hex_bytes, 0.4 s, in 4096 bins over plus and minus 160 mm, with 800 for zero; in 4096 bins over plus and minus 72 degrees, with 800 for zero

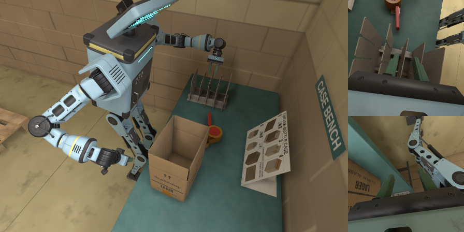R -231 963 606, 24 82 53, -91 0 41, 60. L 308 818 1234, -18 84 -50, -94 -1 33, 35. Base. Camera 1070, 3 72 70, 100 -4 0

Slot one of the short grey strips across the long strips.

8008008008008008007498078007FF800800800AF37FD8DA802
